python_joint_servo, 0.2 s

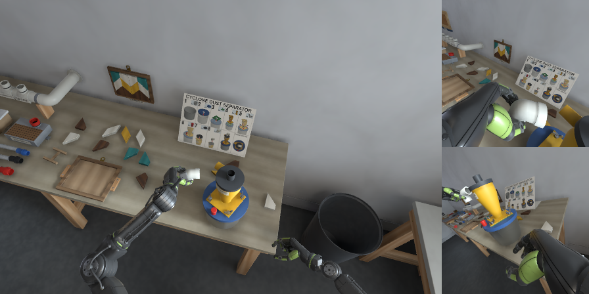R joints -5 86 -13 118 135 -23 5, 412 -234 164, -3 85 -53, 100 5 1, 17, tips 15 24 124, 15 70 125, 6 44 74, -10 41 66, -22 40 59. L joints 88 40 -69 90 53 -67 102, 661 151 331, 41 -58 -70, -81 -58 1, 34, tips 15 -20 124, 24 -68 125, 7 -71 125, -10 -43 56, -22 -42 51. Torso joints 401. Base. Camera 81 88 1314, 60 -7 -80, -1 -100 7
right.servo_j([-0.083, 1.495, -0.227, 2.059, 2.348, -0.398, 0.086])
right.gripper.move(0.017)
right.move_thumb(0.015, 0.024, 0.124)
right.move_index(0.015, 0.070, 0.125)
right.move_middle(0.006, 0.044, 0.074)
right.move_ring(-0.010, 0.041, 0.066)
right.move_little(-0.022, 0.040, 0.059)
left.servo_j([1.542, 0.699, -1.197, 1.570, 0.917, -1.177, 1.775])
left.gripper.move(0.034)
left.move_thumb(0.015, -0.020, 0.124)
left.move_index(0.024, -0.068, 0.125)
left.move_middle(0.007, -0.071, 0.125)
left.move_ring(-0.010, -0.043, 0.056)
left.move_little(-0.022, -0.042, 0.051)
torso.move(0.401)
base.move(0.000, 0.000, 0.000)

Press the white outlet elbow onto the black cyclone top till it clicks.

right.servo_j([-0.083, 1.495, -0.226, 2.059, 2.348, -0.398, 0.086])
right.move_ring(-0.010, 0.041, 0.065)
right.move_little(-0.021, 0.040, 0.059)
left.servo_j([1.599, 0.629, -1.156, 1.495, 1.050, -1.172, 1.609])
left.gripper.move(0.020)
left.move_thumb(0.019, -0.056, 0.112)
left.move_index(0.021, -0.051, 0.119)
left.move_middle(0.006, -0.054, 0.118)
left.move_little(-0.021, -0.042, 0.051)
